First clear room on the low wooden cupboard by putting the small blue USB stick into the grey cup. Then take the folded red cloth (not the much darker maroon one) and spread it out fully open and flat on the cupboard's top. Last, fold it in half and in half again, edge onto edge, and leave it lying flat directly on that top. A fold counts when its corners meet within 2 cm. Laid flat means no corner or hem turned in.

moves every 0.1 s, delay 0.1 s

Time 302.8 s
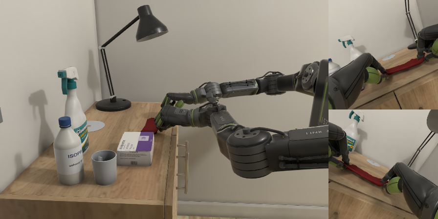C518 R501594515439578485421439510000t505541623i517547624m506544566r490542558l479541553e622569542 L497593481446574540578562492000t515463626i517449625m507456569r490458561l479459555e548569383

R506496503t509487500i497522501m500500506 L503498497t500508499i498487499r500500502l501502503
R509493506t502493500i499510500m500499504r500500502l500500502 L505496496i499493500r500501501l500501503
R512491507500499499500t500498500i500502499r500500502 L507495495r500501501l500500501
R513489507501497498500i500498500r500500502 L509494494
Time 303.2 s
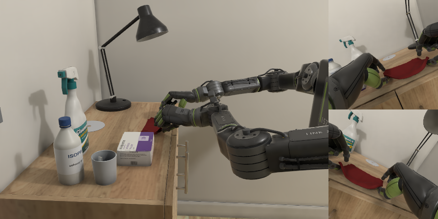C518 R503592517439578485421439509013t516527624i515567626m507544574r490541562l478539557e624566543 L498593480446574540578562492010t515471624i515436625m507456574r490458564l478461559e547569382

R509490504502495495500r500500502l500500502 L508495493r500501501
R503491501503494493500r500500502 L507495493r500501501
R500491500503494492500t500495501i500505500 L507495494
R499492497504492490500t500483500i500517499r500499501l501500501 L509494494498503499500
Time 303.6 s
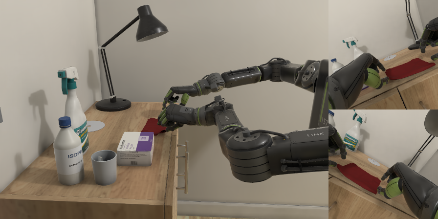C518 R506589519446583484416446501012t515528624i515566626m507543574r490541565l478539559e626555545 L502591477446574540578562492010t515471624i515436626m507456574r490459565l478461560e547569379

R498491493505489489500t500472500i500528500r500499501 L511493492496506498500r500500501
R496492489505486489500t500476500i500523500 L512491491495507497500
R495493489506485491500 L512491490495508497500e493486486
R495495490506484493500 L514491489495508497500
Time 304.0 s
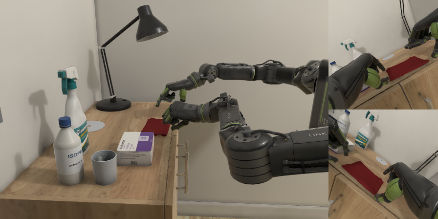C518 R505586516463591482410460483053t515501625i515594626m506543574r490540566l479539559e620558545 L506588474452578540579558482010t515471624i515436626m507456574r490460566l478461560e545567374

R496496491506484495500e478508495 L514491487494508497500
R495496491507484497500e478507494 L512491486494509497500
R495497491507484497500 L510493486495509497500
R494499490506484496500 L509494487495509498500
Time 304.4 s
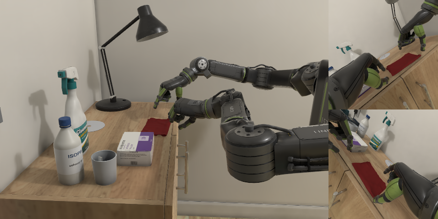C518 R504585513474595484414470458056t515498625i515595626m506543574r490540566l479539559e609563542 L512585469460583538578553467010t515471624i515436626m507456574r490460566l478461560e542561366

R493499490506484497500 L508494488495509499500
R494499490506483497500 L508494488495509499500
R494499490506483496500 L508494486495509499500
R494499491506484497500 L508494485495509499500
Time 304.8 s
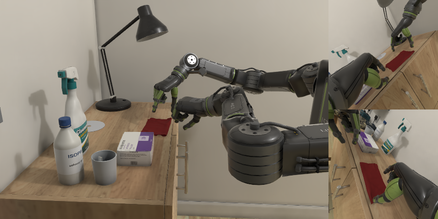C518 R501586509483598487427479435056t515498625i515595626m506543574r490540566l479539559e598566537 L516583464467587537574548453010t515471624i515436626m507456574r490460566l478461560e541556358

R494500491507484498500 L507494485494509499500
R495501490507484499500 L508494485494508499500
R495501490506483500500 L508494485495509499500
R495502491505483501500 L508495485495509499500
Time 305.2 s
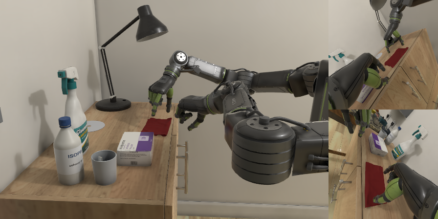C518 R498587505488599493445488418056t515498625i515595626m506543574r490540566l479539559e586566532 L519581457473590533567543439010t515471624i515436626m507456574r490460566l478461560e541551351

R495503491506484501500 L508495485495508499500
R495503491506484501500 L507495486495508499500e503482486
R495502491506483502500e483492488 L506495488496507499500
R496503491506483502500e485491488 L506495489496506499500
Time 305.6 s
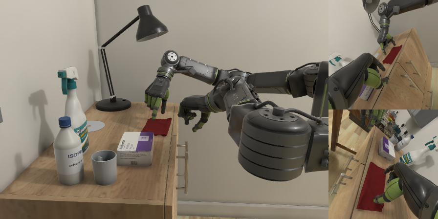C518 R496589502488599498468494406056t515498625i515595626m506543574r490540566l479539559e578565526 L522580451478593530559537429010t515471624i515436626m507456574r490460566l478461560e542545343

R495501492505484502500 L505495491497505500500
R498504494503490500500 L503499494
L501498498500501500500
R501499500
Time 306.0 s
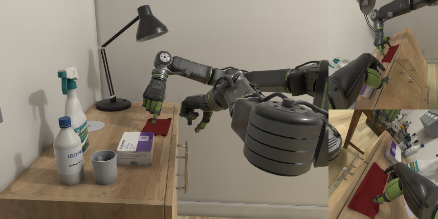C518 R494590499486599501486499401056t515498625i515595626m506543574r490540566l479539559e572562521 L524579448480594528555534424010t515471624i515436626m507456574r490460566l478461560e543541340

hold
R501499499t500498500i500502500 L501499499
R503505497500501498500
R505512496500502497500
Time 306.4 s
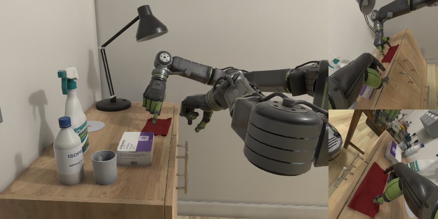C518 R494590499486599501486499401058t515497625i515596626m506543574r490540566l479539559e572562521 L524579449480594528555534424010t515471624i515436626m507456574r490460566l478461560e543540340

R505515497500502498500
R503513499500501499500
R502508499
R501502498
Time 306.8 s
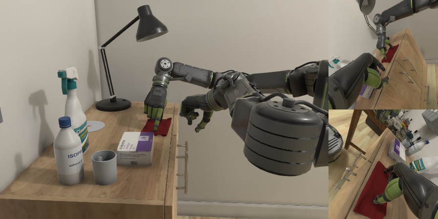C518 R496597499490599502484500401059t515496625i515597626m506543574r490540566l479539559e573565521 L524579449480594528555534424010t515471624i515436626m507456574r490460566l478461560e543541340

hold
Rt500504501i500495501m500500499r500500499l500500499
Rt500507501i500493501m500500498r500500498l500500498
R501499499t500505501i500496501l500500499
R501500499t500498500i500503500m499500500r500500501
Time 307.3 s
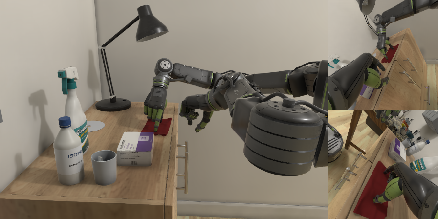C518 R496597498490599502484500401054t515499625i515593626m506543573r490540565l479539559e573565521 L524579449480594528555534424010t515471624i515436626m507456574r490460566l478461560e543541340

Rt500494499i500507499m500500501l500500501
R501500499t500494499i500506499m500500502
Rt500496499i500504499l500500501
hold
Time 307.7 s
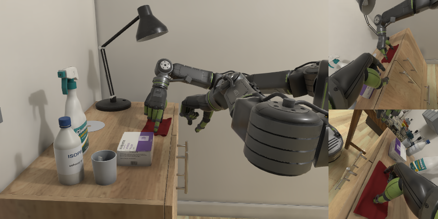C518 R496598498490599502484500401059t515497625i515597626m506543574r490540566l479539559e573566521 L524579449480594528555534424010t515471624i515436626m507456574r490460566l478461560e543541340

hold
Rt500498500i500502500
R501500499i500502500
Ri500502500
hold
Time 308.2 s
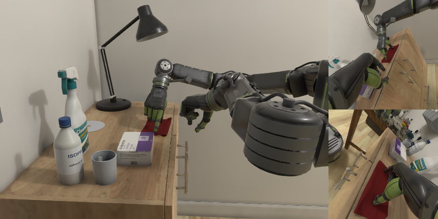C518 R496598498489599502484500401063t515493625i515600625m506543575r490540566l478539559e573566521 L524579449480594528555534424010t515471624i515436626m507456574r490460566l478461560e543541340

R500500500t500504501i500495501m500500499
Rt500510502i500489502m500500497r500500497l501500498
Rt500513502i500487502
Rt501509502i501491502m500500497r500500497l501500497
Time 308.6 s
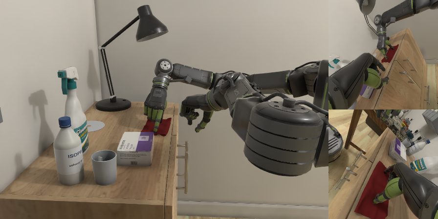C518 R496598498489599502484500401056t514498626i515595627m506543573r490540564l479539558e573566521 L524579449480594528555534424010t515471624i515436626m507456574r490460566l478461560e543541340

R501501499t501503500i501498501m500500497r500500497
Rt501498500i501502500m500500497l500500498
Ri500503499m500500499
R501501499t500492499i500510498m500500505r500500505l500500504
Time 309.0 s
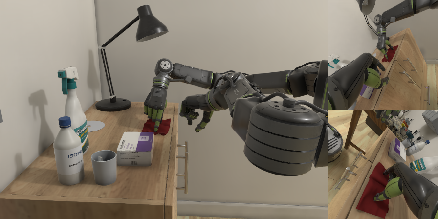C518 R496597498489599501484500401050t515502626i515590628m506543569r490540561l479539556e573565521 L524579449480594528555534424010t515471624i515436626m507456574r490460566l478461560e543541340

Rt500498499i500506499m500500504r500500504l500500503
R501500499t500505500i500499500m500501500r499501500l500501500
Rt501510501i501492501m500500497r500500497l501500497
Rt501507501i501494501m500500497r500500497l501500497
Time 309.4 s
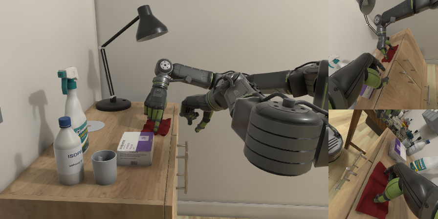C518 R496597498489599501484500401053t515501626i515593627m506544572r490540563l479540557e573565521 L524579449480594528555534424010t515471624i515436626m507456574r490460566l478461560e543541340

Rt500502500i500499500m500500497r500500497l501500498
R501500499500498500500t500498499i500503499m500500497r500500497l500500498
R501500498500497500500t500496499i500504499m500500497r500501498l500501498
R501500497501496500500t500495499i500504499l500501499
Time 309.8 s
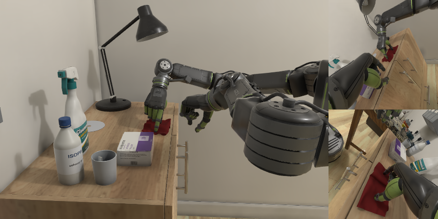C518 R496597498489599501485499401049t515504626i515591627m506544568r490540560l479540554e573565521 L524579449480594528555534424010t515471624i515436626m507456574r490460566l478461560e543541340

R501499498501496500500m500500501r499501501l500500501
R501499498500496500500i500502499m500500503r499501502l500500502
R501499497500496500500t500498500i500502500r500500503l500499503
R500499497500496500500m500500503
